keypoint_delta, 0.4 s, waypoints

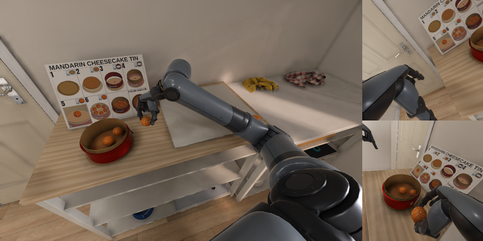R -130 375 412, -16 96 -25, -78 3 63, 20, tips 16 21 123, 26 70 125, 6 45 64, -14 43 56. L -577 363 190, 0 100 0, 47 0 -88, 66, tips 17 11 123, 28 -100 125, 6 -44 75, -13 -40 67. Base. Head -28 43. Camera 516, 0 68 73, 100 0 0

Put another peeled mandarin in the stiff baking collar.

R358511458493501508514500486t503515497i499486496m500500500r500500500 L500500500502500496498500504t500500500i501496499m500500500r500500500 B500500500 E500500
